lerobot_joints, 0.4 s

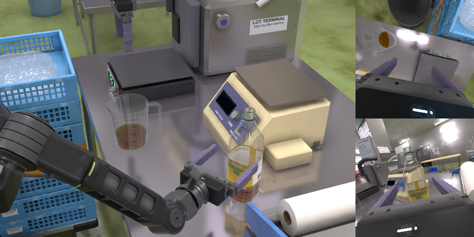R joints 54 48 21 85 83 58 33, 688 -362 159, 84 54 0, 54 -84 0, 110. L joints -38 29 -41 77 -2 80 1, 549 198 267, 0 0 -100, 0 100 0, 110. Torso joints 531. Camera 270 -1213 895, 26 80 -55, 95 -32 -1
{"right_j1.pos": 53.6, "right_j2.pos": 47.8, "right_j3.pos": 21.3, "right_j4.pos": 85.4, "right_j5.pos": 82.8, "right_j6.pos": 57.7, "right_j7.pos": 32.9, "right_grip.pos": 100, "left_j1.pos": -38.1, "left_j2.pos": 28.9, "left_j3.pos": -41.0, "left_j4.pos": 77.2, "left_j5.pos": -1.6, "left_j6.pos": 80.5, "left_j7.pos": 1.1, "left_grip.pos": 100, "t1.pos": 530.9}

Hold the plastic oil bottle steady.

{"right_j1.pos": 49.4, "right_j2.pos": 51.2, "right_j3.pos": 22.0, "right_j4.pos": 80.8, "right_j5.pos": 83.7, "right_j6.pos": 54.1, "right_j7.pos": 33.8, "right_grip.pos": 100, "left_j1.pos": -38.1, "left_j2.pos": 28.9, "left_j3.pos": -41.0, "left_j4.pos": 77.2, "left_j5.pos": -1.6, "left_j6.pos": 80.5, "left_j7.pos": 1.1, "left_grip.pos": 100, "t1.pos": 530.9}
